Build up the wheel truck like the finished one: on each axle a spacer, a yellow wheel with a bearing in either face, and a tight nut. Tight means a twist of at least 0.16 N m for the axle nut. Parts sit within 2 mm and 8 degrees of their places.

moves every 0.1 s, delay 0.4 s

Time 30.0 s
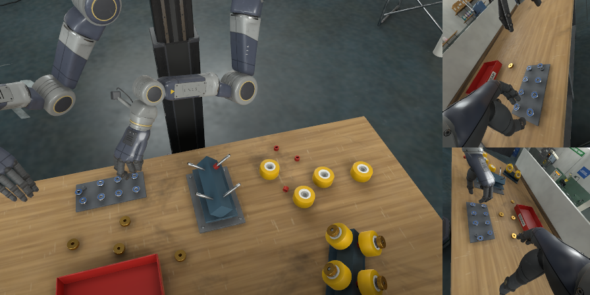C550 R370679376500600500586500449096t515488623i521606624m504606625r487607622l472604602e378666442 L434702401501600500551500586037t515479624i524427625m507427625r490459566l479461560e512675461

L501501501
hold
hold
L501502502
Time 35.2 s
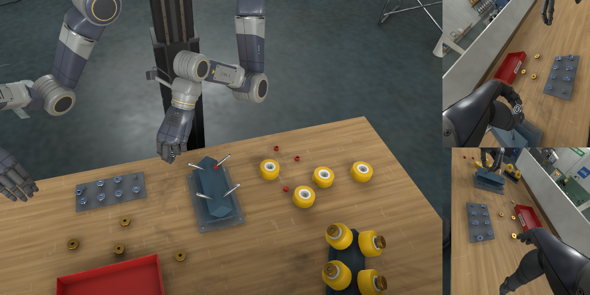C550 R370679376500600500586500449096t515488623i521606624m504606625r487607622l472604602e378666442 L470678397499600498538502593014t516468625i524439625m506438625r490457556l478458551e523677464

L543498495500496500500
L543498496500496500500
L543499496500496500500
L542501496500496500500
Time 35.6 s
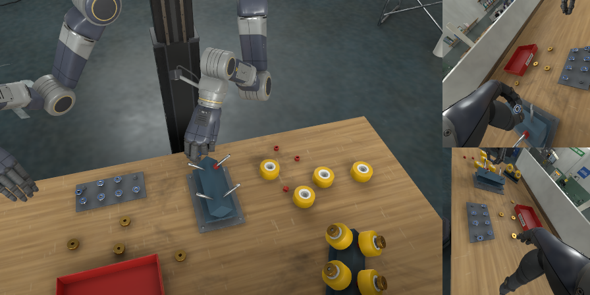C550 R370679376500600500586500449096t515488623i521606624m504606625r487607622l472604602e378666442 L488675394498600498532502595015t516468625i523439625m506438625r490457556l478458551e527678467

L541503496499496500500
L540504496499495500500
L540504496500495500500
L540506495500496500500
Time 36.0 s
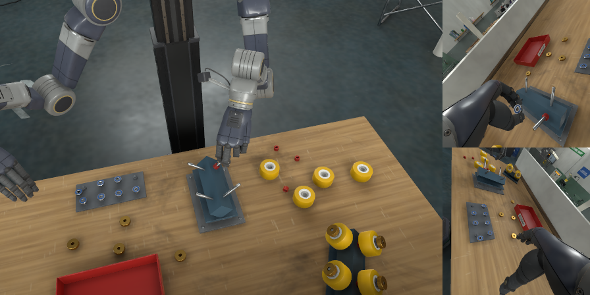C550 R370679376500600500586500449096t515488623i521606624m504606625r487607622l472604602e378666442 L507675391498600498526502597015t516468625i523439625m506438625r490457556l478458551e530679470

L541509495500496500500e510499504
L541512497500496500500
L541514497499496500500t500490497
L539515496499496500500t500488497i500504499m500506498
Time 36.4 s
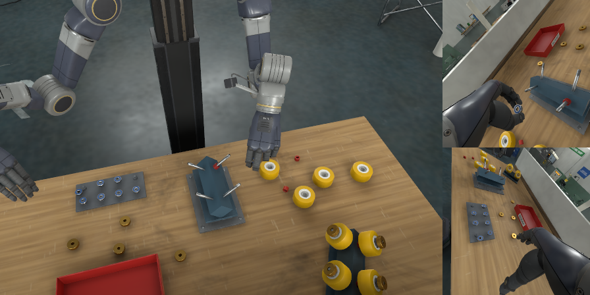C550 R370679376500600500586500449096t515488623i521606624m504606625r487607622l472604602e378666442 L524678389498600497520503598015t516468625i523439625m506438625r490457556l478458551e533679472

L535518496499497500500t500490497
L532520497500497499500t500489497
L527521498500497499500t500489496m499507497
L521520498
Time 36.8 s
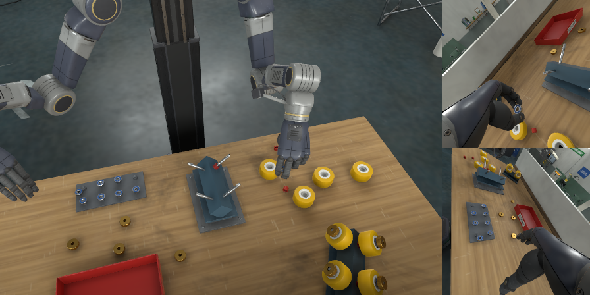C550 R370679376500600500586500449096t515488623i521606624m504606625r487607622l472604602e378666442 L542684387498600497514503599015t516468625i524439625m506438625r490457556l478458551e536679474

L514520500
L510518501t500489497m500507497
L507515501
L504512501
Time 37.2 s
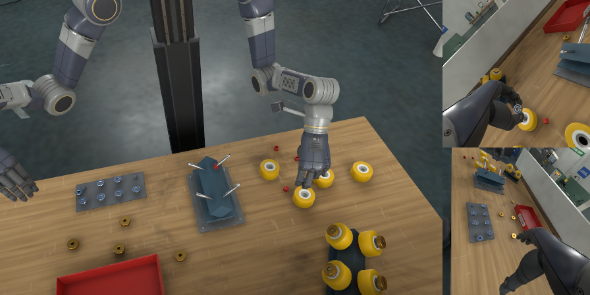C550 R370679376500600500586500449096t515488623i521606624m504606625r487607622l472604602e378666442 L554693385498600497510503599014t515467624i524439625m506438625r490457556l478458551e537679475

L502509501
L501507501
L500507501
L500506501
